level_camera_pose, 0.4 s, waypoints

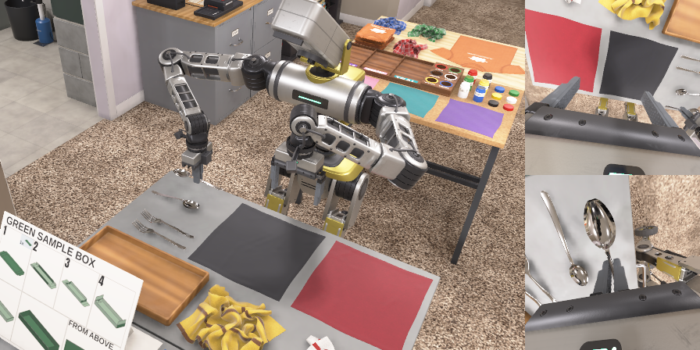R -161 1078 1427, 0 100 0, 46 0 89, 6. L 125 839 1071, 0 100 0, -86 0 51, 110. Base. Camera 1952, 3 59 80, 100 -5 0
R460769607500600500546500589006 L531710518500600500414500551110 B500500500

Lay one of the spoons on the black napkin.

R477760575500600500546500589000
